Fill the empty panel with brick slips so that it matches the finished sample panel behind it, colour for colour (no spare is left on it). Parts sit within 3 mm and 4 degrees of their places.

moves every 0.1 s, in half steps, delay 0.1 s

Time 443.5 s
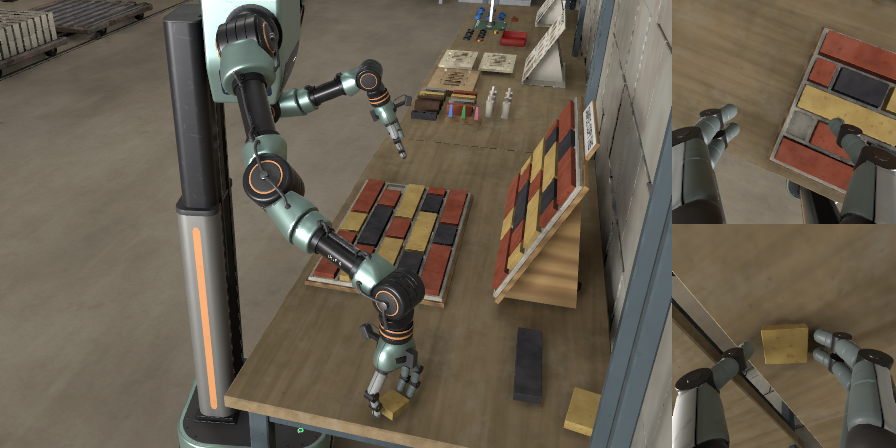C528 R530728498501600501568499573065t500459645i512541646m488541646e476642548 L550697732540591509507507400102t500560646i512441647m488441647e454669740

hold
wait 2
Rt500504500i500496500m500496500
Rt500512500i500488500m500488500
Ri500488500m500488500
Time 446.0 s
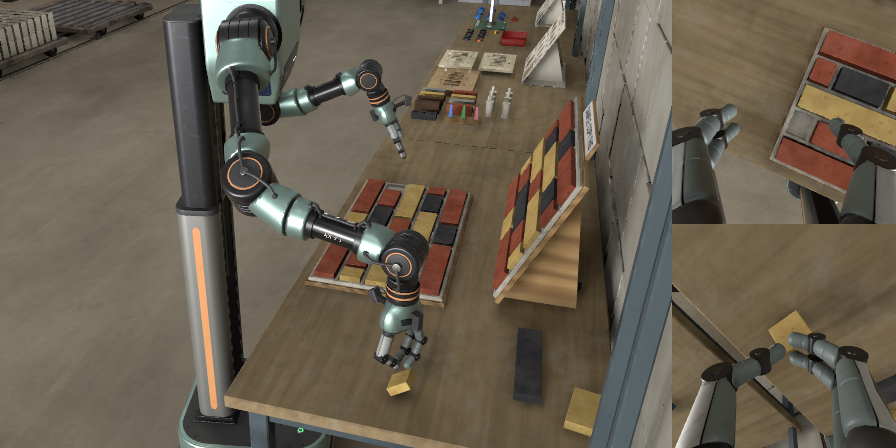C528 R533714507501600500574499568002t500493637i512512641m488513642e465639544 L550697732540591510507507401102t500560646i512441647m488441647e454669740

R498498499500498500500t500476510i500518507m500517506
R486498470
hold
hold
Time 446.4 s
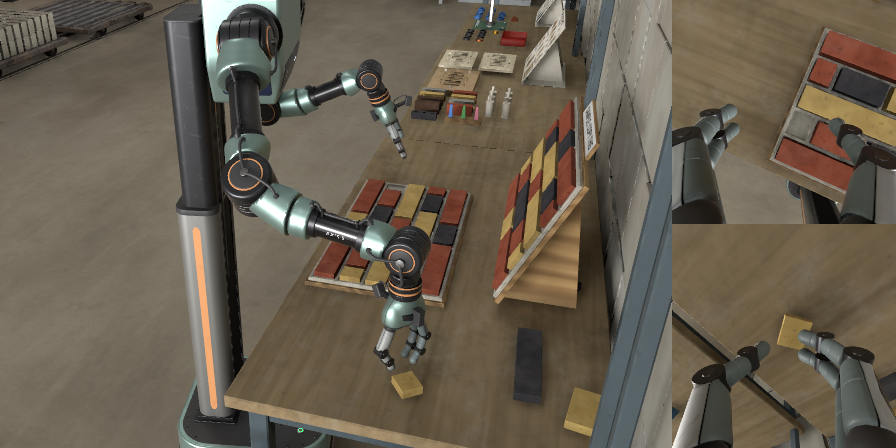C528 R535714510501600500577499564033t500475645i512525647m488525646e465640544 L550697732540591509507507400102t500560646i512441647m488441647e454669740

Ri500501500
Rt500498500i500502500m500502500
R501498503500508500500t500490500i500510500m500510500
R499498502500520500500t500485500i500515500m500515500
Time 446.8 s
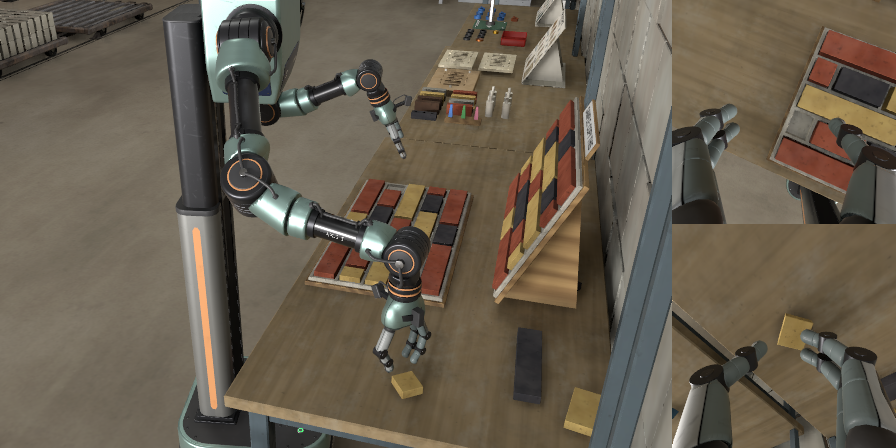C528 R535714510501600500577499564038t500472645i512527647m488527646e465640544 L550697732540591509507507400102t500560646i512441647m488441647e454669740

R499500502500528500500
R499500502498530499500
R501500503498532499500
R500500504500532500500
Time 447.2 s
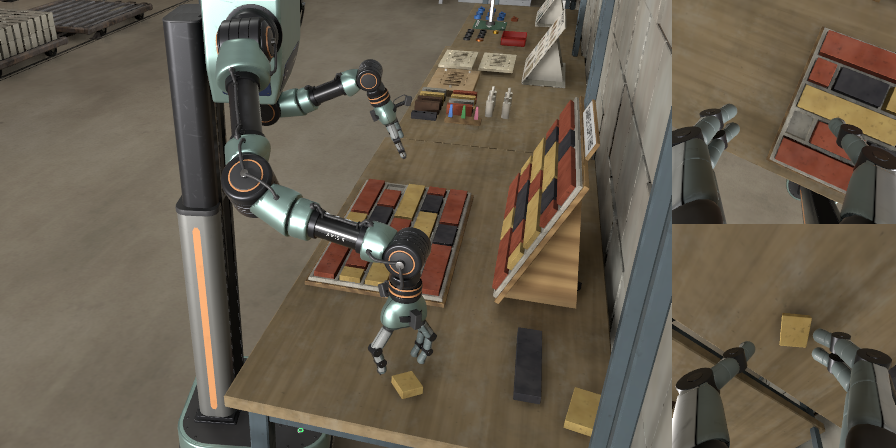C528 R535715510501600500588499547065t500459645i512540647m488540646e465640545 L550697732540591510507507401102t500560646i512441647m488441647e454669740

R501500505500532500500
R502500504500534500500
R501500503500536500500
R499502502500536500500
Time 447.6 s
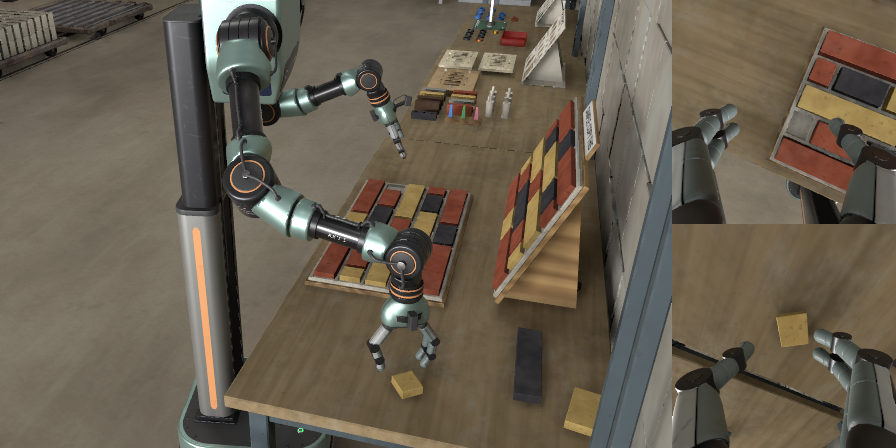C528 R536716511501600500597499525066t500458645i512541647m488541646e466641545 L550697732540591509507507400102t500560646i512441647m488441647e454669740

R499500502500536500500
R501500503500538500500
R501500503500538500500
R502500504498538499500
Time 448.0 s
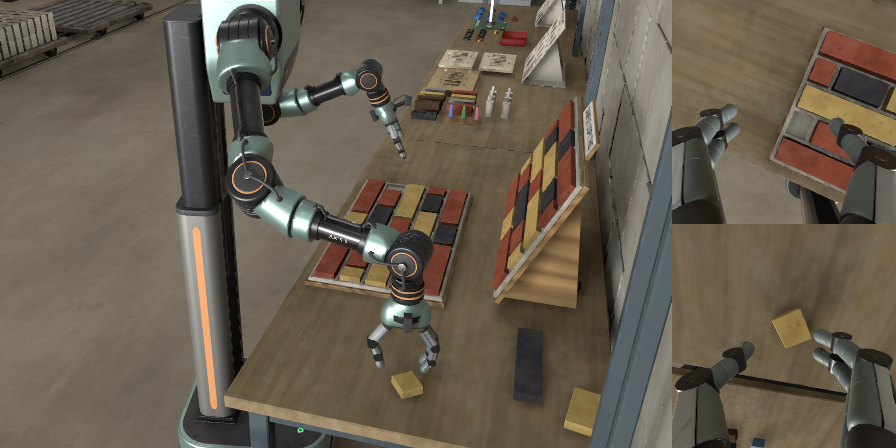C528 R536716511501600500600499498066t500458645i512541647m488541646e467642546 L550697732540591509507507400102t500560646i512441647m488441647e454669740

R502498504498538499500
R502500504500538500500
R501500503500538500500
R501502503500538500500
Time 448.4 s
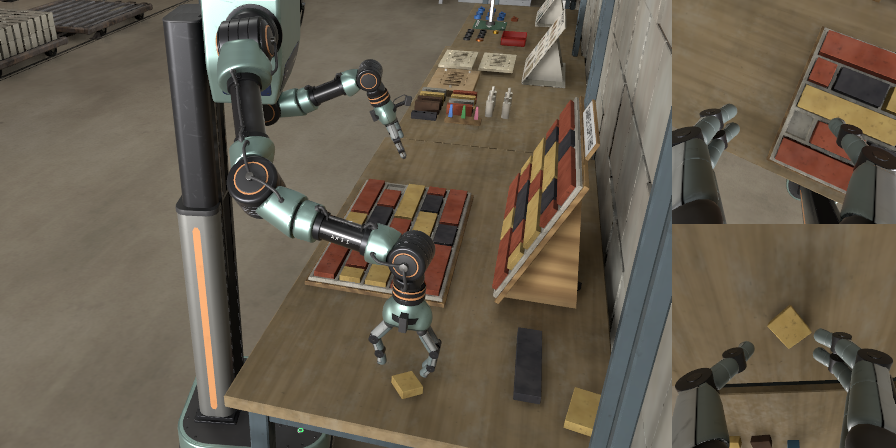C528 R537717512501600499595499470066t500458645i512541647m488541646e468642546 L550697732540591509507507400102t500560646i512441647m488441647e454669740

R501502503500538500500
R501500503500538500500
R501500503498538499500
R501500503498536499500
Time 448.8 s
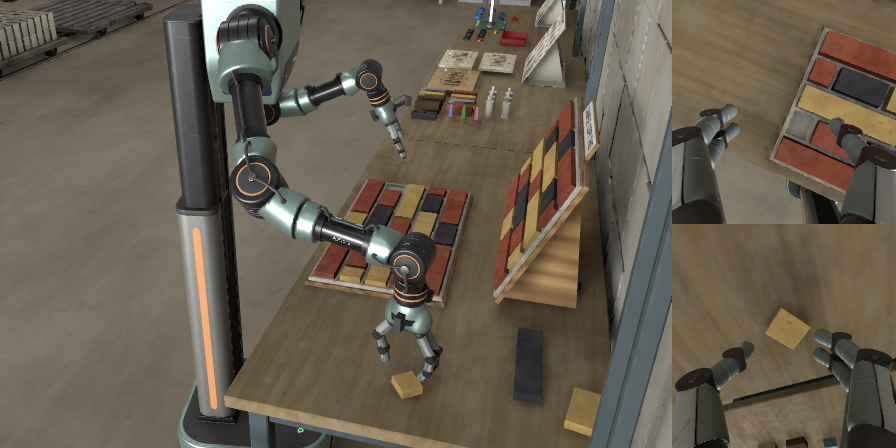C528 R538718512500600499583499445066t500458645i512541647m488541646e469643547 L550697732540591509507507400102t500560646i512441647m488441647e454669740

R501500503500536500500
R501500503500536500500
R501500503500534500500
R501500503500534500500
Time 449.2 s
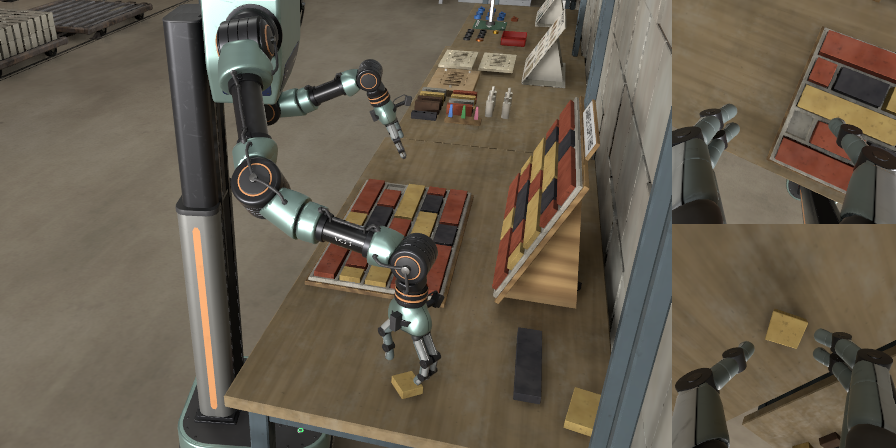C528 R538718512500600498566499425066t500458645i512541647m488541646e470643548 L550697732540591509507507400102t500560646i512441647m488441647e454669740

R502500504500532500500
R502500504500532500500
R501500503500530500500
R499498502498528499500
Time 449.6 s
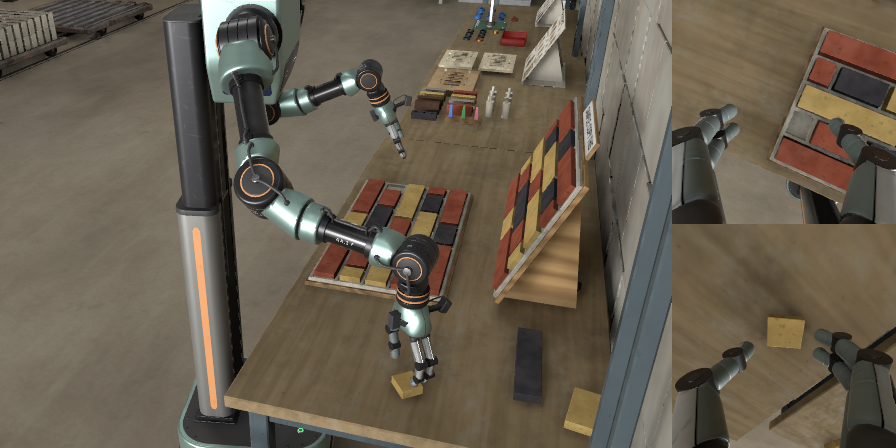C528 R539719512499600499547499412066t500458645i512541647m488541646e471644548 L550697732540591509507507400102t500560646i512441647m488441647e454669740

R499498502498518499500
hold
hold
R499506502500502500500
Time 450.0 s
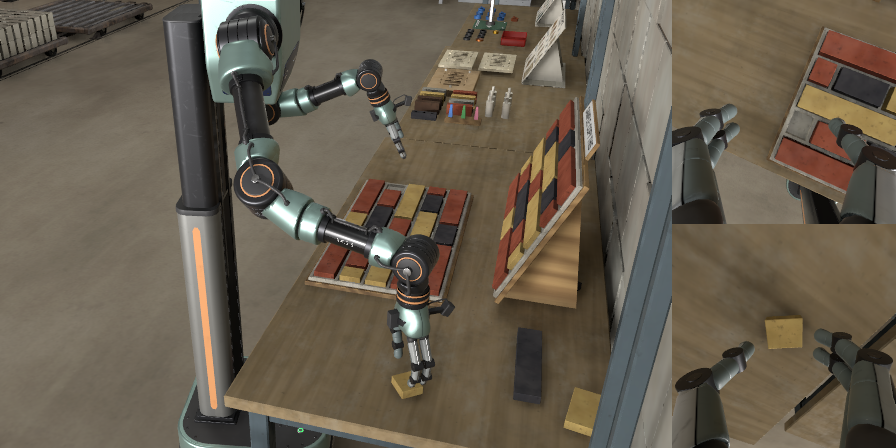C528 R540719512499600498537499407066t500458645i512541647m488541646e471644548 L550697732540591509507507400102t500560646i512441647m488441647e454669740

R502516501
R502526501500502500500
R501528503500502500500
R499528502
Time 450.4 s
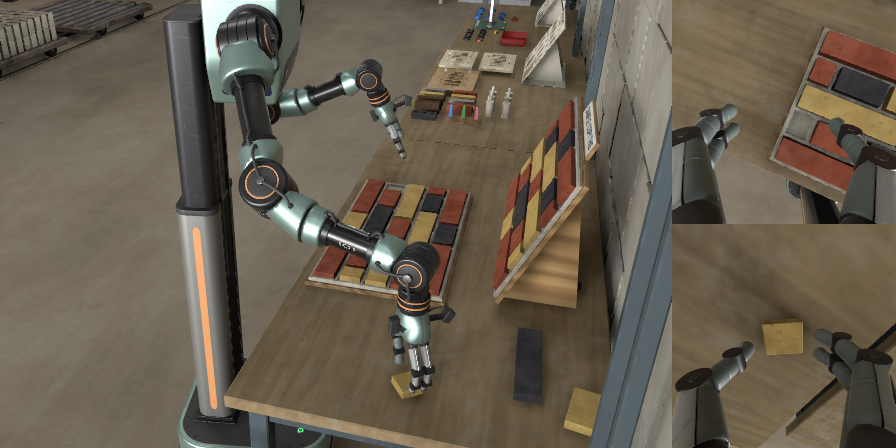C528 R540722512499600499536499407066t500458645i512541647m488541646e473645550 L550697732540591509507507400102t500560646i512441647m488441647e454669740

R497526501
R499520502
R498512503
hold
